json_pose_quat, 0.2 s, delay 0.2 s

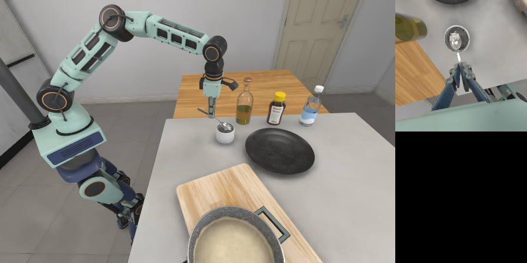R 488 -386 1060, 7 14 -99, -83 -54 -14, 8. Camera 8 -841 1511, 50 58 -64, 72 -69 -6
{"arm": {"position": [0.488, -0.386, 1.060], "rotation": [0.078, -0.876, 0.475, 0.002], "gripper": 0.008}}

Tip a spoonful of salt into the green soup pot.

{"arm": {"position": [0.488, -0.398, 1.077], "rotation": [0.249, -0.774, 0.583, 0.005], "gripper": 0.000}}
